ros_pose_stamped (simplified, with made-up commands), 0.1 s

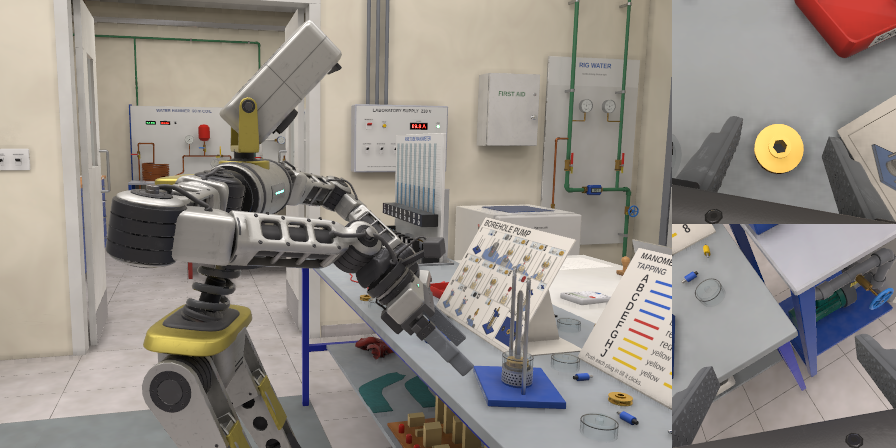R 453 -360 186, 72 0 -69, 0 -100 0, 110. L 400 509 35, 19 70 -69, 97 -26 0, 66. Base. Camera 381 -1194 476, -12 98 -13, 99 13 1
right_pose: {position: {x: 0.4530, y: -0.3598, z: 0.1865}, orientation: {x: 0.920, y: 0.000, z: 0.391, w: 0.002}}
right_gripper: {position: 0.1100}
left_pose: {position: {x: 0.3997, y: 0.5088, z: 0.0346}, orientation: {x: -0.729, y: -0.561, z: -0.310, w: 0.238}}
left_gripper: {position: 0.0656}
base: {forward: 0.0000, left: 0.0000, turn_left: 0.000}

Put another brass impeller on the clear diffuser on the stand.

left_pose: {position: {x: 0.4012, y: 0.5128, z: 0.0216}, orientation: {x: -0.729, y: -0.561, z: -0.310, w: 0.237}}
